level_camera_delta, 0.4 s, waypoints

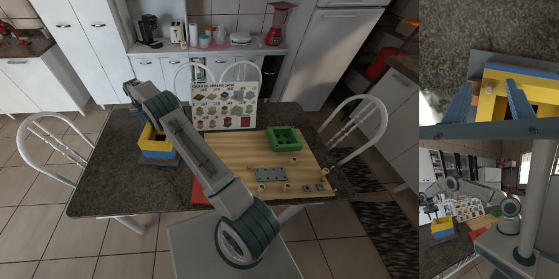R -340 651 676, -2 99 14, 99 0 17, 43. Base. Camera 838, 0 77 64, 100 0 0

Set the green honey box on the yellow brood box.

R500487500500500500501 B500500500
